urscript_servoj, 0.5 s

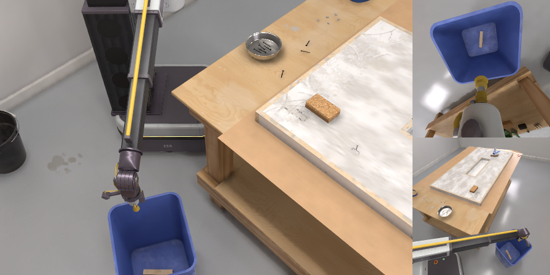R joints 93 73 249 251 0 -73 -110, 8 -934 621, 0 0 -100, -31 95 0, 40. Torso joints 605. Camera 378 -1790 2151, -6 61 -79, 100 4 -5
servoj([1.6154, 1.2694, 0.249, 0.251, -0.0008, -1.2699, -1.9285])
rq_move(0)
set_torso([0.605])

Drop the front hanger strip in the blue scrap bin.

servoj([1.6156, 1.3300, 0.241, 0.243, -0.0007, -1.3316, -1.9287])
